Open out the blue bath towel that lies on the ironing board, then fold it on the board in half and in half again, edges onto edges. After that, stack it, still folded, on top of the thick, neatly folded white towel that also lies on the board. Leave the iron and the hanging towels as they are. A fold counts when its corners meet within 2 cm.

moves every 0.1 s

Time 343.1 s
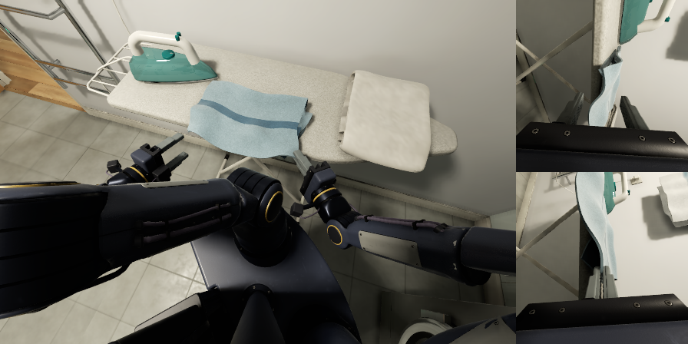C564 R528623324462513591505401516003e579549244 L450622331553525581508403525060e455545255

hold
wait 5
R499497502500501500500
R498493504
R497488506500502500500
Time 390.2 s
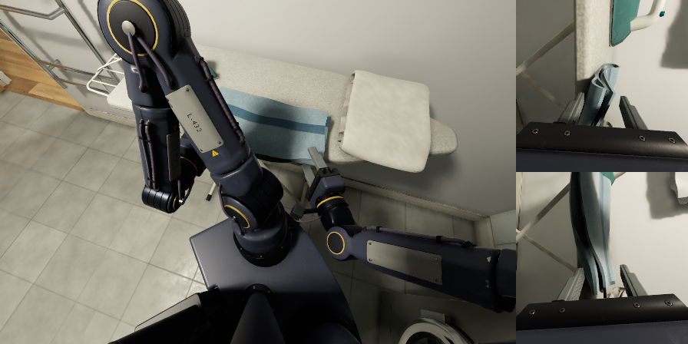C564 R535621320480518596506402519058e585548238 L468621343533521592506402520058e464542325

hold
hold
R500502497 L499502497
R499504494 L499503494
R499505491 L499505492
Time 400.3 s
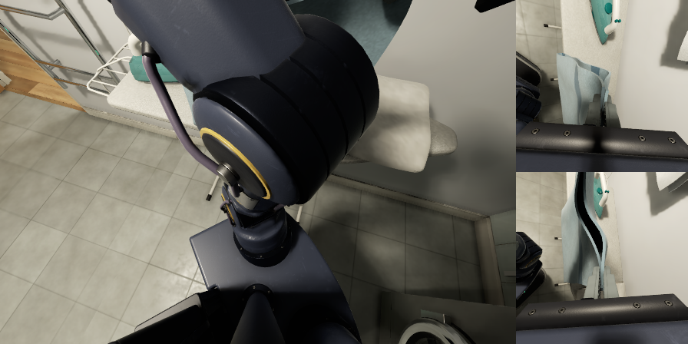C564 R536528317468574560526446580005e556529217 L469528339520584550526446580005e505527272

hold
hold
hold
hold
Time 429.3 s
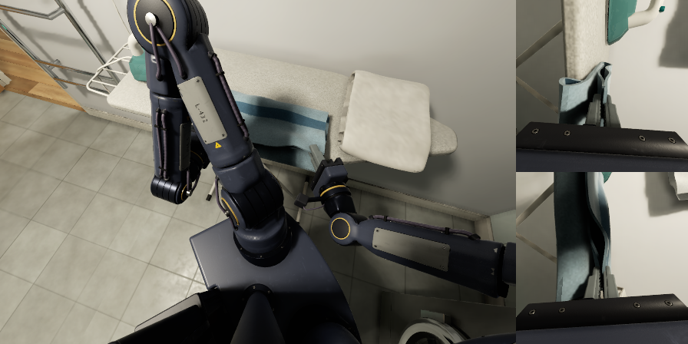C564 R539621327480515597505402516005e595557239 L471621349533518593506402517005e468546334

hold
hold
hold
hold
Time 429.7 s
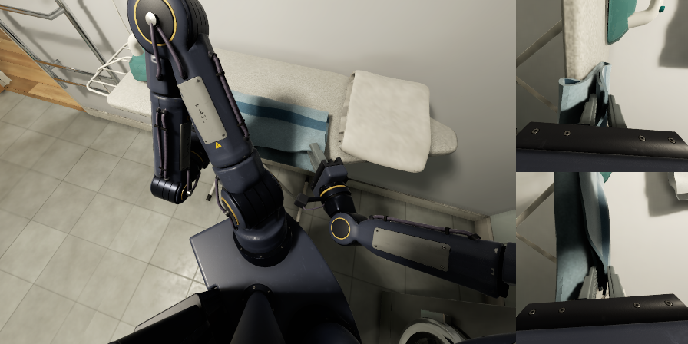C564 R539621327480515597505401516016e594556239 L471621349533517593505402516016e469546334

hold
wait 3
R500501498 L499501498
R499501495 L498502494
R497502491 L497502490e490503497
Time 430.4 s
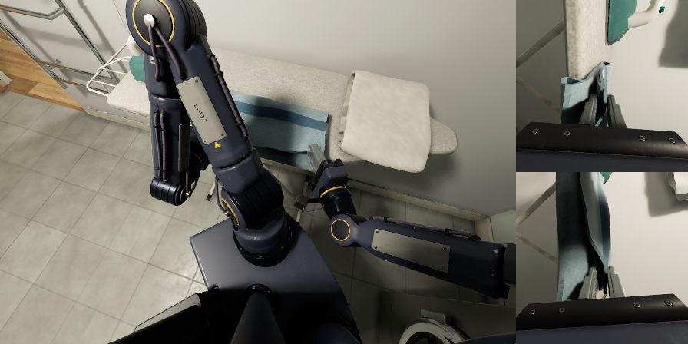C564 R538621326480515597505401516016e594556238 L471621348533517593505402517016e467547335

R495503486 L496503486e485502492
R495504482 L495503483e482503488
R494504481 L494504481e480503486
R494504482 L494504482e481503486
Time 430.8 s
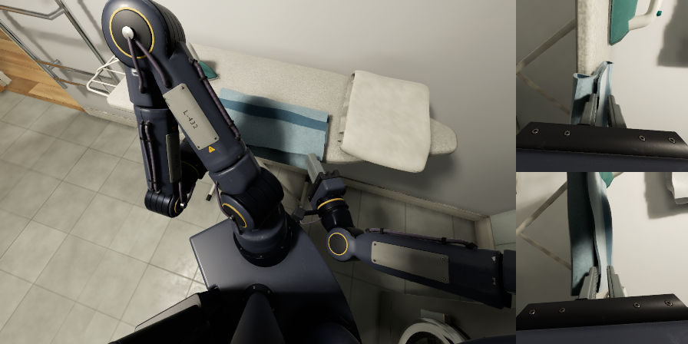C564 R536622319480515597505401516016e594556238 L469622341533517593505401516016e459549331

R495504483 L495504483e483503487
R496504485 L496504484e486503488
R496503488 L497503488e491502491
R497503492 L498502492e495501493
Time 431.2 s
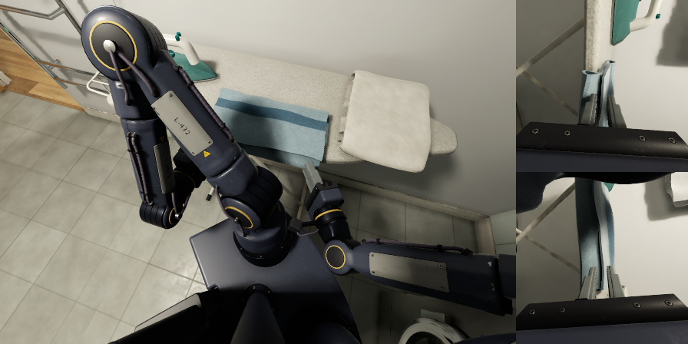C564 R534623313480515597505401516016e594556239 L467623335533517593505401516016e452551327

R499502495 L499502496e497500496
R500501498 Le500499498
L500501499
hold
R500501499500500500540 L500501498500500500540
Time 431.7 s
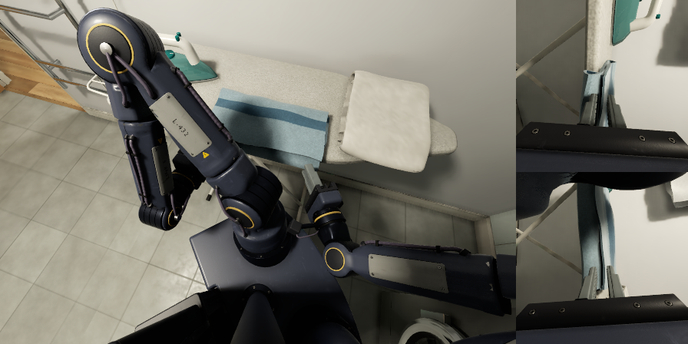C564 R534624313480515597505401516016e594556239 L467624335533517593505401516016e451551326

R499503496500500500540 L498503496500500500540
R497507494499500500540 L497506494500500500540
R496510494498500501540 L496510494499500501540
R496512495498500501540 L497512495498500501540
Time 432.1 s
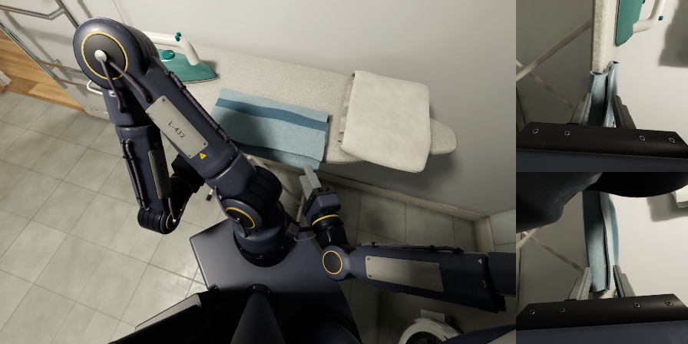C564 R533626311480517597506402518043e594558241 L465627333533519593506402517042e448554325

R498511498499500501534 L498510498498500500535
R500508500499500500500e503506503 L500508501
R501505501 L501505501499500501500
hold
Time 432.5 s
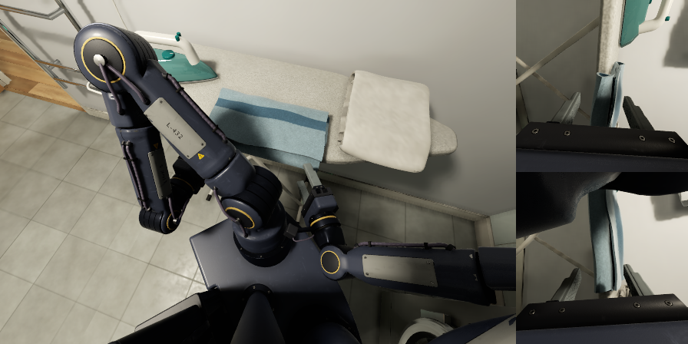C564 R532629311480518596506402519070e594561244 L465629333533521592507402519070e446556326

L500501499500500500500
hold
hold
L500500499
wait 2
R500501500 L500501500
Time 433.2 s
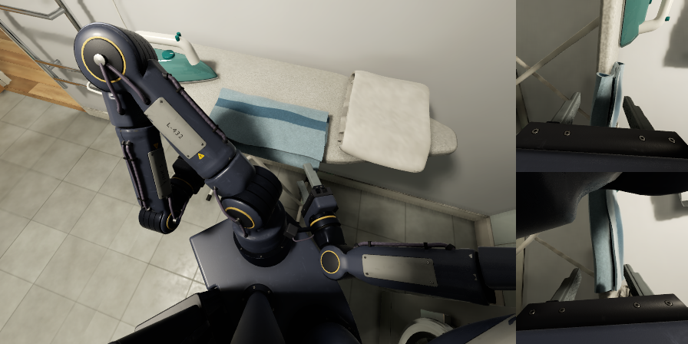C564 R532629311480518596506402519070e594561244 L465629333533520592506402519070e446556326

R502501504502500500500 L502501504502500500500
R504502509503500499500 L504500509503500499500
R506503516503500499500 L506499515503500499500
R506502520 L507498520
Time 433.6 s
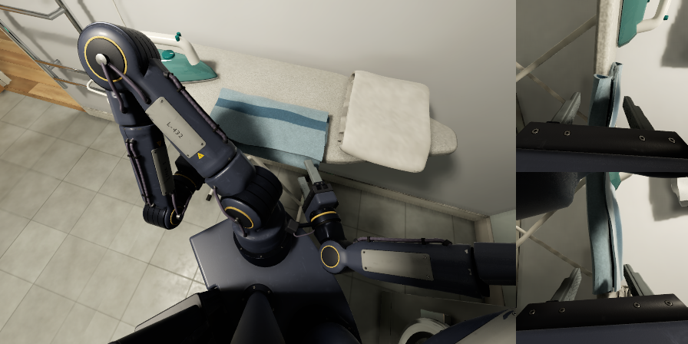C564 R534630315480515597505401516070e595563245 L467629337533517593505401516070e447556328

R507501520 L507497520
R506500516 L505497516
R504499511 L503498510
R502496505 L502497504
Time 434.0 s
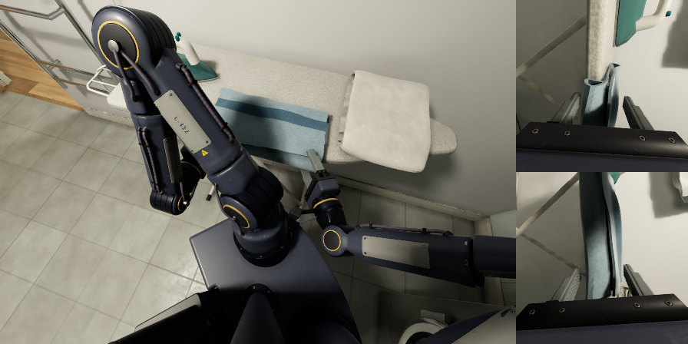C564 R536629323480515597505401516070e595563245 L469627345533517593506401516070e454551330

R499493498 L500495498
R498490493 L499493495
R498488492 L498491494
R498487493 L499490494
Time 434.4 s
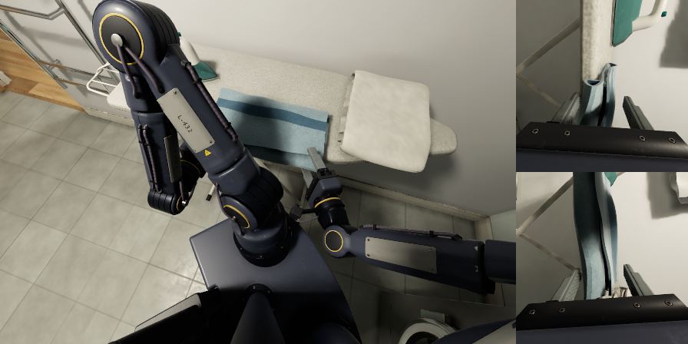C564 R536625321480515597505401516070e594559242 L469624344533517593506401516070e458548328

R498488494e498488487 L499491495
R499490496e499490488 L499492497
R501493500e499493492 L500494500
R501496503 L501497504
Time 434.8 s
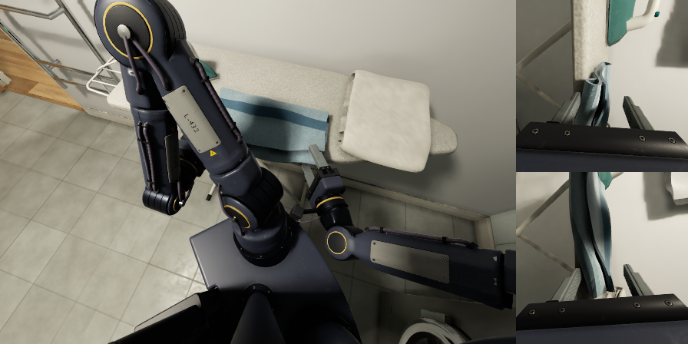C564 R535620320480515597505401516070e593555238 L468620343533517593506401516070e462544326

R502499506 L502499506
R502499507 L503499506
R503500506 L503500506
R502500505 L502500505
